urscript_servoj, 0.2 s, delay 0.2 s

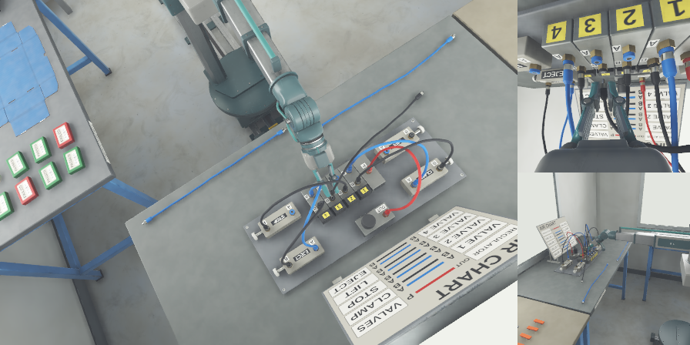R joints 5 89 132 132 -6 -42 7, 935 -90 95, 72 -13 -68, 17 99 -1, 12. Torso joints 630. Base. Camera 1158 -243 1066, -36 1 -93, 51 84 -19
servoj([0.0845, 1.5447, 0.132, 0.132, -0.0972, -0.7321, 0.1257])
rq_move(224)
set_torso([0.630])
set_base([0.000, 0.000, 0.0000])

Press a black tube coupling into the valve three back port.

servoj([0.0850, 1.5393, 0.133, 0.133, -0.0998, -0.7230, 0.1305])
rq_move(254)
set_base([0.000, 0.000, -0.0002])
